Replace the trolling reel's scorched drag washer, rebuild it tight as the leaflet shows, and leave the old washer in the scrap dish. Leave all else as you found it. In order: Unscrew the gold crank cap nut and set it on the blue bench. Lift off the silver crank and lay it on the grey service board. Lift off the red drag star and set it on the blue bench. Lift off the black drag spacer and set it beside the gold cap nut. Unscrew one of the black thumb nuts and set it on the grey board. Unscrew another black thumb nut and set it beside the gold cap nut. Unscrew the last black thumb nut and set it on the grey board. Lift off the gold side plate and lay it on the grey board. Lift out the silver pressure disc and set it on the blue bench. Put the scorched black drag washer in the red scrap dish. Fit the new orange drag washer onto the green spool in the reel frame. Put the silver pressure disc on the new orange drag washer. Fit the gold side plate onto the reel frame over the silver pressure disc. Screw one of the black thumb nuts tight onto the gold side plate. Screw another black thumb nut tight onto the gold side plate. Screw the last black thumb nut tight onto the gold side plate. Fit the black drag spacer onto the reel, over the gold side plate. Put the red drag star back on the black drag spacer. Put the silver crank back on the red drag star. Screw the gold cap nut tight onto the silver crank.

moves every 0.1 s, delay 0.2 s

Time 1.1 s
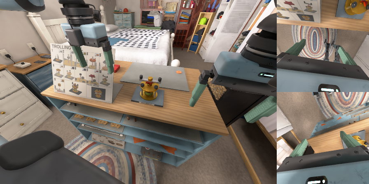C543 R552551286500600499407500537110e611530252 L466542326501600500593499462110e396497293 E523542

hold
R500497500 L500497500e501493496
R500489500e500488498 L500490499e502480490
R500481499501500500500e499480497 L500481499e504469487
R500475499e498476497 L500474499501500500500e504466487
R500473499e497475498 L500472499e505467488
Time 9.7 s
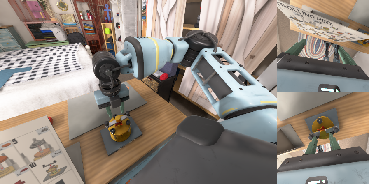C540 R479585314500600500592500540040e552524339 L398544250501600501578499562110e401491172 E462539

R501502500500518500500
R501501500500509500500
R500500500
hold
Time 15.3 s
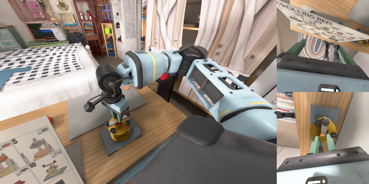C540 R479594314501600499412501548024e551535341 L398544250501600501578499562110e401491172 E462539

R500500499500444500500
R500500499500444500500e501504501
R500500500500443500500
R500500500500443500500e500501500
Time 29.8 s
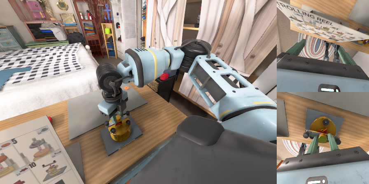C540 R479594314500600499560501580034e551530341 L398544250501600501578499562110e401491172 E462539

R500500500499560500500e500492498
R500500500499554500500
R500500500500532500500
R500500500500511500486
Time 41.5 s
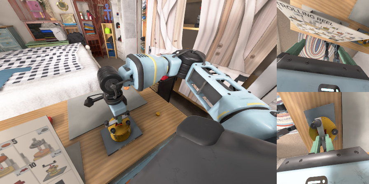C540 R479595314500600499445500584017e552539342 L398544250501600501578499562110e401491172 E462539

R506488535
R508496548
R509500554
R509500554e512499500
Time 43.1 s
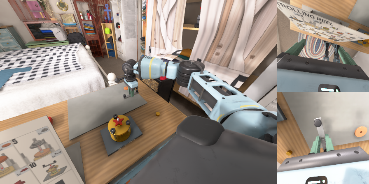C540 R489613378500600499445501584017e557550343 L398544250501600501578499562110e401491172 E462539

R500514500
R500512499
R500507499
hold
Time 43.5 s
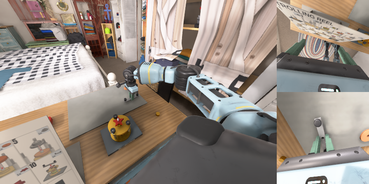C540 R489624379500600500445500584017e556555343 L398544250501600501578499562110e401491172 E462539

R500501500
hold
hold
R500503500
R500504500
R500500500
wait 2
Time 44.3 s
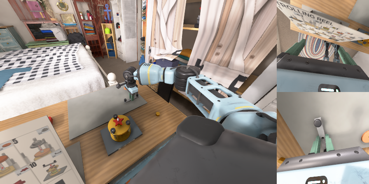C540 R489625379500600500445500584017e555556343 L398544250501600501578499562110e401491172 E462539

hold
hold
hold
R500500500500500500520
R500499500
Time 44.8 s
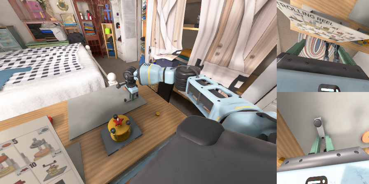C540 R489625379500600500445500584017e556556343 L398544250501600501578499562110e401491172 E462539

R500493500
R500484500
R500476499
R499470496500499500500
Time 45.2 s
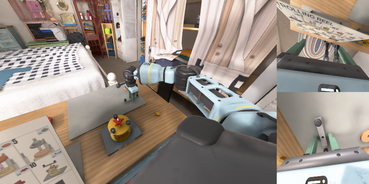C540 R489623379500600500445500584037e556555343 L398544250501600501578499562110e401491172 E462539

R498463492500497500500
R498457488500495500500
R498454484500495500500
R496456478500495500504
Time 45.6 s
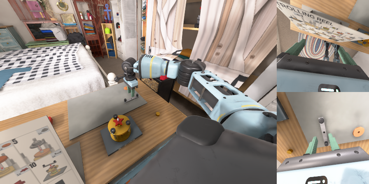C540 R489608376500600500443500582037e558549343 L398544250501600501578499562110e401491172 E462539

R494466467500494499500
R493479457499493499505
R492490452499494500500e504491499
R492496449499495500504
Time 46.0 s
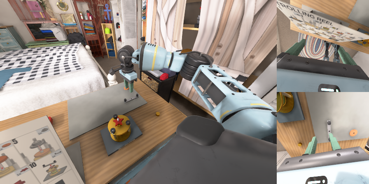C540 R487592364500600501436500576046e560542343 L398544250501600501578499562110e401491172 E462539

R491500448499494500500
R491502448499494500505
R491501448500495500500
R492501449500495500503
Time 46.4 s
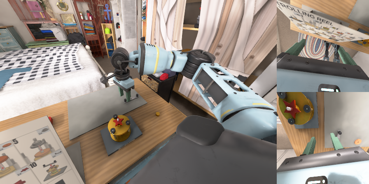C540 R483590342500600500429500570055e561540343 L398545250501600501578499562110e401491172 E462539

R492501454499495500500
R493501461499496500500
R495501471499497500500
R497501481
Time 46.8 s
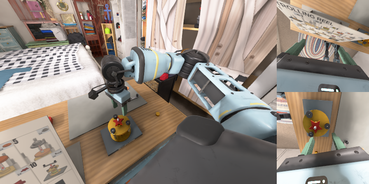C540 R480590321500600500424500565058e555539343 L398544250501600501578499562110e401491172 E462539

R499500491500499500500
R500500497500499500505e497497499
Re501497500
R500500500499500500497
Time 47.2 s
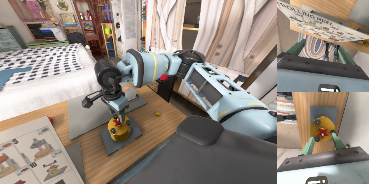C540 R479590314500600501422500563059e551539342 L398544250501600501578499562110e401491172 E462539

hold
hold
hold
R501506500
R501512499501500500500
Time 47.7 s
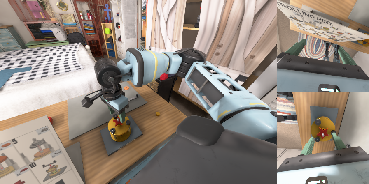C540 R479590314500600500422500563060e551538342 L398544250501600501578499562110e401491172 E462539

R502516499
R502517499
R501515499
R500511500
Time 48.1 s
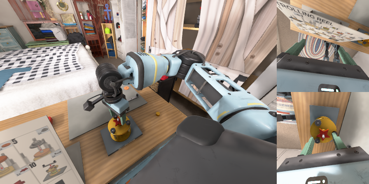C540 R480593314500600500422500563060e551540342 L398544250501600501578499562110e401491172 E462539

R500506500
R500502500
hold
R500500500500499500474
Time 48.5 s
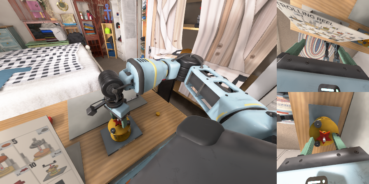C540 R480599314500600500422500563060e551543342 L398544250501600501578499562110e401491172 E462539

hold
hold
hold
hold
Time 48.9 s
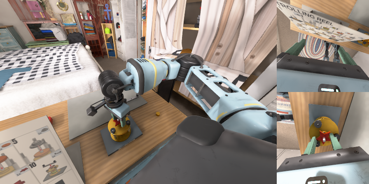C540 R480599314500600500422500562044e551543342 L398544250501600501578499562110e401491172 E462539

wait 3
R500493500
R500485500
R501479500
R505478500
R518483502e518490500
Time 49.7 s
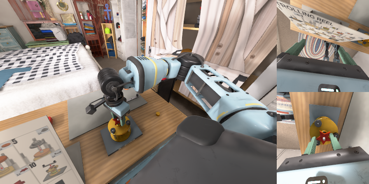C540 R480596314500600500422500562044e552541342 L398544250501600501578499562110e401491172 E462539

R534491503e533494500
R544496504e544499499
R548499505e549502496
R550502505
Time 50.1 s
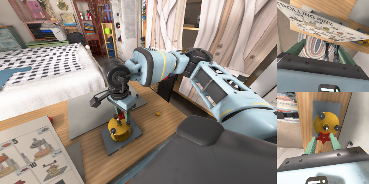C540 R488589314500600501422500562044e560538342 L398544250501600501578499562110e401491172 E462539

R549505505
R547513505
R543521505
R532532504
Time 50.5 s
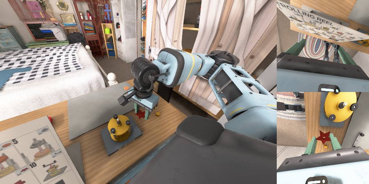C540 R509590317500600501422499562044e583540339 L398544250501600501578499562110e401491172 E462539

R520542502
R512546501
R509545502
R506539502e504510497
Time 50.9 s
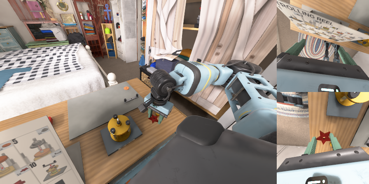C540 R523603318500600500422500562044e599547333 L398544250501600501578499562110e401491172 E462539

R504531501e501506499
R502522500
R501516499
R500512500
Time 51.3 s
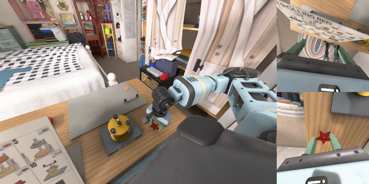C540 R526619319500600500422500562044e601553332 L398544250501600501578499562110e401491172 E462539

R500511500
R500506500
hold
hold
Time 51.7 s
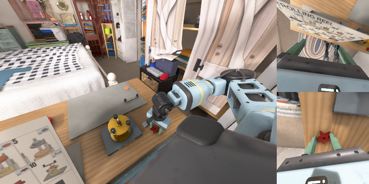C540 R527626319500600500422500562044e601554332 L398544250501600501578499562110e401491172 E462539

R500500500
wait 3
R500500500500500500519
hold
hold
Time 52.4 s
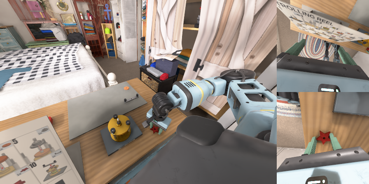C540 R527627319500600500422500562044e601554332 L398544250501600501578499562110e401491172 E462539

hold
R500498500
R500493500
R499484500500501500500
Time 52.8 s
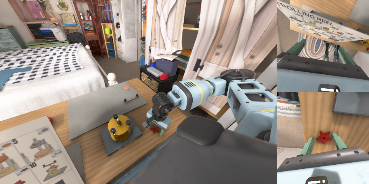C540 R527626319500600500422500562063e601554332 L398544250501600501578499562110e401491172 E462539

R497474500500504500500
R494465500500506500500
R492457499500507500500
R491453498500508500500
